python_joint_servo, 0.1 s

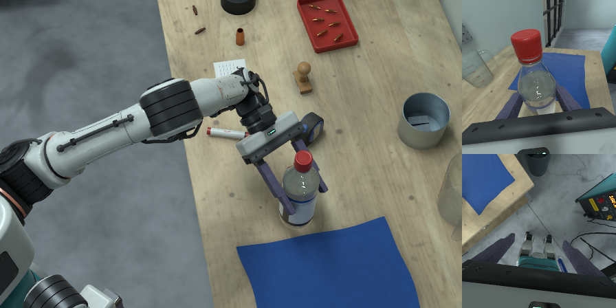R joints 124 2 -78 73 120 -110 80, 370 42 1232, 0 0 -100, 0 -100 0, 128. L joints 129 31 120 95 96 83 39, 447 563 1012, 80 -28 -53, -33 -94 0, 72. Torso joints 380. Camera 734 -86 2396, -29 41 -87, 83 56 -2
right.servo_j([2.159, 0.029, -1.367, 1.273, 2.101, -1.916, 1.400])
right.gripper.move(0.128)
left.servo_j([2.256, 0.549, 2.101, 1.663, 1.679, 1.447, 0.673])
left.gripper.move(0.072)
torso.move(0.380)

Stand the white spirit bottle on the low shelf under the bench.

right.servo_j([2.160, 0.034, -1.366, 1.281, 2.103, -1.915, 1.404])
left.servo_j([2.297, 0.508, 2.055, 1.678, 1.660, 1.465, 0.709])
left.gripper.move(0.066)
